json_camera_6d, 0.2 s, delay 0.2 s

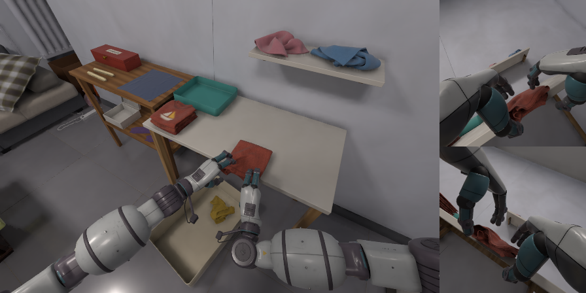R 126 142 728, 26 -35 90, 5 -92 -38, 68, tips 21 14 153, 30 102 155, 6 102 155. L 23 97 737, 57 3 82, -46 84 29, 74, tips 21 -11 153, 30 -105 155, 5 -105 155. Base. Head 12 48. Camera 1380, 0 -67 -74
{"right": {"position": [0.126, 0.142, 0.728], "rotation": [-0.964, -0.143, 0.225, 0.049, -0.925, -0.378], "gripper": 0.068, "thumb": [0.021, 0.014, 0.153], "index": [0.030, 0.102, 0.155], "middle": [0.006, 0.102, 0.155]}, "left": {"position": [0.023, 0.097, 0.737], "rotation": [0.683, 0.539, -0.493, -0.456, 0.842, 0.289], "gripper": 0.074, "thumb": [0.021, -0.011, 0.153], "index": [0.030, -0.105, 0.155], "middle": [0.005, -0.105, 0.155]}, "base": [0.000, 0.000, 0.000], "head": [0.209, 0.837]}

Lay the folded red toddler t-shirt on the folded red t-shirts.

{"right": {"position": [0.127, 0.131, 0.734], "rotation": [-0.956, -0.120, 0.269, -0.040, -0.852, -0.523], "gripper": 0.060, "thumb": [0.021, 0.017, 0.153], "index": [0.030, 0.096, 0.155], "middle": [0.006, 0.096, 0.155]}, "left": {"position": [0.023, 0.097, 0.737], "rotation": [0.683, 0.539, -0.493, -0.456, 0.842, 0.289], "gripper": 0.075, "thumb": [0.021, -0.011, 0.153], "index": [0.030, -0.106, 0.155], "middle": [0.005, -0.106, 0.155]}, "base": [0.000, 0.000, 0.000], "head": [0.209, 0.838]}
